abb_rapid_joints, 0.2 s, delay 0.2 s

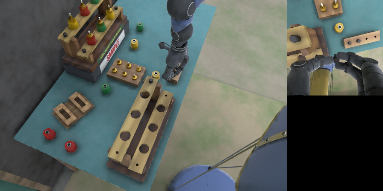R joints 94 34 -119 124 -69 -12 -96, 565 -154 170, 0 -5 -100, 7 -100 5, 4, tips 0 -15 158, 15 13 160, -15 10 160. Torso joints 887. Base. Camera 289 363 944, 33 -38 -86, -73 -68 2
MoveAbsJ [93.9,33.8,-118.7,124.0,-69.0,-12.2,-96.3], vmax, fine, tool0;
g_MoveTo 4.4;
Set_thumb [0.0,-15.4,158.4];
Set_index [15.2,13.1,160.3];
Set_middle [-15.2,9.9,159.8];
Set_torso [887.2];
Set_base [0.0,0.0,0.0];

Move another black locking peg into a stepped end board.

MoveAbsJ [93.1,25.3,-118.1,125.0,-70.1,-13.0,-96.6], vmax, fine, tool0;
g_MoveTo 0.0;
Set_thumb [0.0,-12.4,157.3];
Set_index [15.2,8.1,157.5];
Set_middle [-15.2,8.2,158.9];
Set_torso [889.8];
Set_base [0.0,0.1,0.0];
